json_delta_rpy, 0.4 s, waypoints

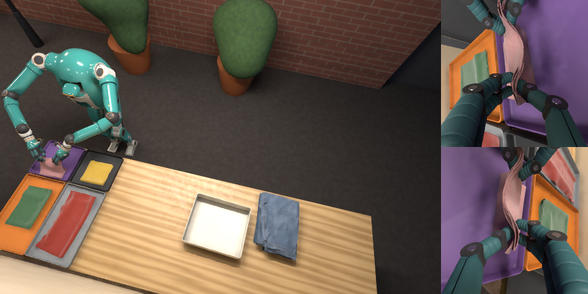R 629 -59 891, 52 49 -70, 73 16 66, 0, tips 0 -9 147, 12 9 148, -12 7 147. L 626 50 889, 50 -51 -70, -73 18 -66, 0, tips 0 9 147, 12 -8 148, -12 -8 148. Base. Camera 1112 1237 2483, -48 -6 -87, -21 98 5

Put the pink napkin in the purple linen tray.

{"right": {"position": {"x": -38.6, "y": 0.8, "z": -33.6}, "rotation": {"roll": 0.5, "pitch": -0.7, "yaw": 0.0}, "thumb": {"thumb_x": 0.0, "thumb_y": 29.9, "thumb_z": -17.9}, "index": {"index_x": 0.0, "index_y": -25.0, "index_z": -13.0}, "middle": {"middle_x": 0.0, "middle_y": -22.0, "middle_z": -11.9}}, "left": {"position": {"x": -36.3, "y": 0.7, "z": -31.2}, "rotation": {"roll": -0.3, "pitch": -1.0, "yaw": -0.3}, "thumb": {"thumb_x": 0.0, "thumb_y": -17.0, "thumb_z": -8.0}, "index": {"index_x": 0.0, "index_y": 13.2, "index_z": -6.0}, "middle": {"middle_x": 0.0, "middle_y": 13.1, "middle_z": -6.1}}, "base": {"forward": 0.0, "left": -0.2, "turn_left": 0.0}}
